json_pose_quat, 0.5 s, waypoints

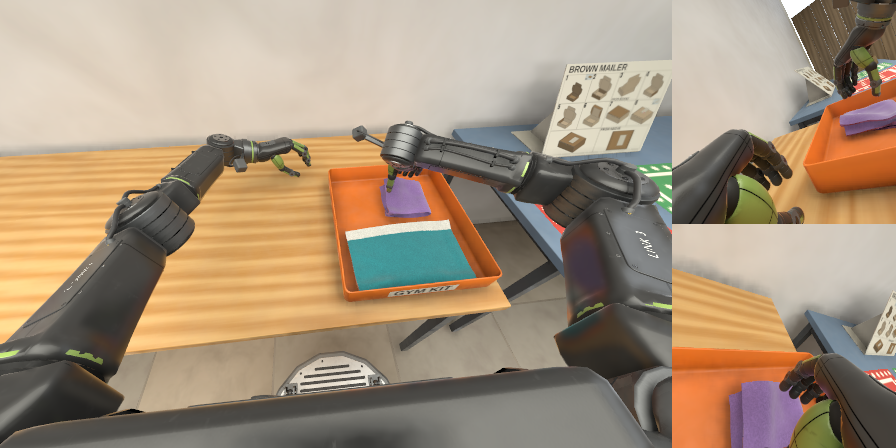R 573 -221 102, 12 -2 -99, 77 -63 11, 62, tips 15 8 125, 21 86 126, 4 86 126, -12 86 122, -27 88 109. L 669 49 85, 4 -58 -81, -40 74 -54, 31, tips 15 -24 124, 21 -70 125, 4 -70 125, -13 -70 122, -28 -73 109. Base. Head -5 52. Camera 99 -7 526, 61 -5 -79, -9 -100 0
{"right": {"position": [0.573, -0.221, 0.102], "rotation": [0.034, 0.903, 0.426, 0.051], "gripper": 0.062, "thumb": [0.015, 0.008, 0.125], "index": [0.021, 0.086, 0.126], "middle": [0.004, 0.086, 0.126], "ring": [-0.012, 0.086, 0.122], "little": [-0.027, 0.088, 0.109]}, "left": {"position": [0.669, 0.049, 0.085], "rotation": [0.045, 0.202, -0.931, 0.301], "gripper": 0.031, "thumb": [0.015, -0.024, 0.124], "index": [0.021, -0.070, 0.125], "middle": [0.004, -0.070, 0.125], "ring": [-0.013, -0.070, 0.122], "little": [-0.028, -0.073, 0.109]}, "base": [0.000, 0.000, 0.000], "head": [-0.089, 0.906]}

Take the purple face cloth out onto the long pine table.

{"right": {"position": [0.573, -0.217, 0.093], "rotation": [0.055, 0.959, 0.275, 0.044], "gripper": 0.055, "thumb": [0.015, 0.012, 0.125], "index": [0.021, 0.085, 0.126], "middle": [0.004, 0.084, 0.126], "ring": [-0.012, 0.085, 0.122], "little": [-0.027, 0.087, 0.109]}, "left": {"position": [0.669, 0.049, 0.086], "index": [0.021, -0.069, 0.125], "middle": [0.004, -0.071, 0.125], "ring": [-0.013, -0.071, 0.122]}}
